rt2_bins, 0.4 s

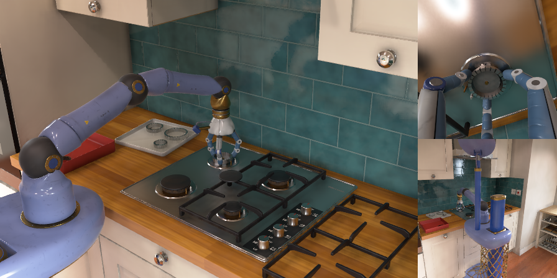R 694 -83 23, 0 -1 -100, 87 50 0, 64, tips 0 -40 147, 34 20 147, -35 20 147. Base. Camera -596 -1206 882, 67 61 -42, 67 -75 -3

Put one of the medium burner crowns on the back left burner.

0 129 125 127 128 128 128 168 128 128 128 128 128 128 128 128 128 128 128 128
